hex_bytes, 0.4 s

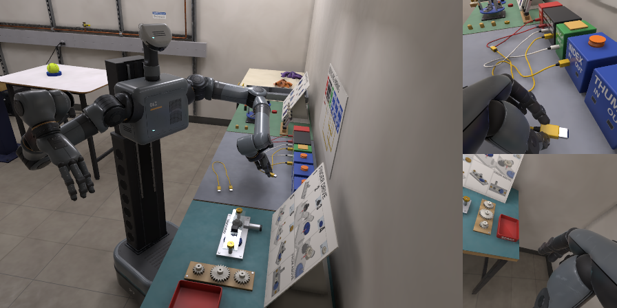R -399 473 711, 0 100 0, 78 0 -63, 96, tips 17 -13 122, 29 106 123, 6 107 125, -18 107 121. L 200 724 1216, 48 87 -14, -7 -12 -99, 0, tips 14 -35 122, 24 -57 124, 6 -45 64, -14 -43 56. Base. Camera 789, 2 46 89, 100 -4 0

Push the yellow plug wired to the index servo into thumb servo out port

8008008008008008000008008008008008008008008008008008008008F489997F94C84F5DAFFF800800800800800800800800800800800800800800800
